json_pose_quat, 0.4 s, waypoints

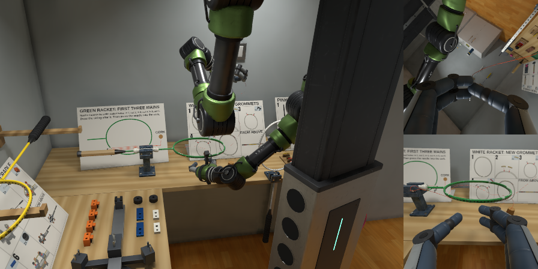R 417 100 910, 92 -30 -24, -28 -95 10, 29, tips 0 -24 145, 12 22 146, -12 22 146. L 371 -63 1271, -65 -71 -27, 70 -42 -58, 0, tips 0 5 128, 12 -5 130, -12 -4 130. Base. Camera -555 660 1561, 79 -45 -42, -49 -87 3
{"right": {"position": [0.417, 0.100, 0.910], "rotation": [0.128, 0.783, -0.081, 0.604], "gripper": 0.029, "thumb": [0.000, -0.024, 0.145], "index": [0.012, 0.022, 0.146], "middle": [-0.012, 0.022, 0.146]}, "left": {"position": [0.371, -0.063, 1.271], "rotation": [0.055, 0.590, 0.536, -0.601], "gripper": 0.000, "thumb": [0.000, 0.005, 0.128], "index": [0.012, -0.005, 0.130], "middle": [-0.012, -0.004, 0.130]}, "base": [0.000, 0.000, 0.000]}

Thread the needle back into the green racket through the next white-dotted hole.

{"right": {"thumb": [0.000, -0.024, 0.146], "index": [0.012, 0.022, 0.147], "middle": [-0.012, 0.022, 0.147]}, "left": {"position": [0.371, -0.060, 1.195], "rotation": [0.051, 0.499, 0.666, -0.552], "thumb": [0.000, 0.003, 0.127], "index": [0.012, -0.003, 0.129], "middle": [-0.012, -0.003, 0.129]}}
